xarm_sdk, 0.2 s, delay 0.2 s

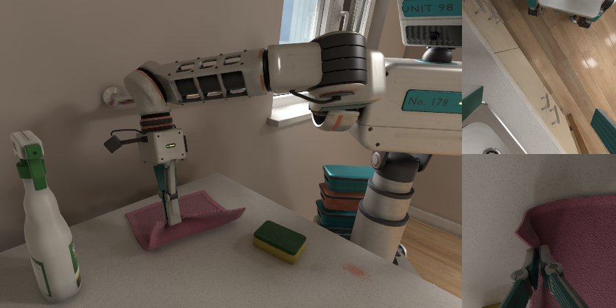R 403 -685 969, 22 18 -96, -75 -59 -28, 4. L 488 -84 1084, 0 0 -100, 0 100 0, 144. Camera 881 -576 1309, -93 1 -38, -1 100 5
right.set_servo_cartesian([403.0, -684.6, 968.7, -163.5, 0.0, -51.8])
right.set_gripper_position(23)
left.set_servo_cartesian([488.0, -84.0, 1083.6, -179.9, 0.0, -179.8])
left.set_gripper_position(850)

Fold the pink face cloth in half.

right.set_servo_cartesian([387.3, -696.1, 981.7, -163.6, -0.2, -51.9])
right.set_gripper_position(0)
left.set_servo_cartesian([488.1, -83.9, 1083.4, -179.9, 0.0, -179.8])
